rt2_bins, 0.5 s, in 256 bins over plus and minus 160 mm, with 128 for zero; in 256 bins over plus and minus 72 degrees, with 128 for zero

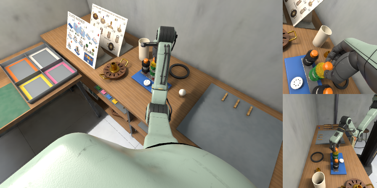R 626 412 212, -1 0 -100, 78 62 -1, 22, tips 18 35 148, 30 77 149, 8 76 149, -13 48 75. Base. Camera 83 47 767, 42 38 -82, 67 -74 0

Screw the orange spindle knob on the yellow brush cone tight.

0 128 129 128 129 128 40 234 127 114 133 129 135 131 128 135 131 128 129 124 128 128 128
